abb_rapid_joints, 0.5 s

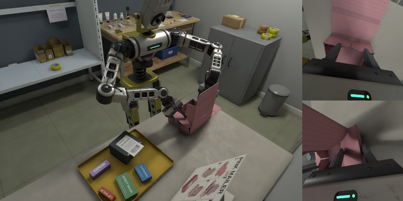R joints 67 47 -90 117 -141 53 -94, 472 -95 932, 54 34 -77, 5 -92 -38, 56. L joints 78 37 -88 95 -96 78 -29, 463 120 935, 1 -15 -99, 100 5 0, 69. Torso joints 467. Base. Camera 927 -755 1684, -58 53 -62, 65 76 4
T_ROB_R: MoveAbsJ [67.4,47.5,-89.9,116.7,-140.9,53.0,-93.5], vmax, fine, tool0;
T_ROB_R: g_MoveTo 55.6;
T_ROB_L: MoveAbsJ [77.8,36.9,-88.3,95.1,-96.3,77.8,-29.0], vmax, fine, tool0;
T_ROB_L: g_MoveTo 69.1;
Set_torso [466.9];
Set_base [0.0,0.0,0.0];

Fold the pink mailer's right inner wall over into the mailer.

T_ROB_R: MoveAbsJ [68.1,44.6,-90.6,116.5,-143.2,58.4,-92.9], vmax, fine, tool0;
T_ROB_R: g_MoveTo 55.3;
T_ROB_L: MoveAbsJ [77.0,36.1,-89.0,93.9,-96.0,77.9,-29.8], vmax, fine, tool0;
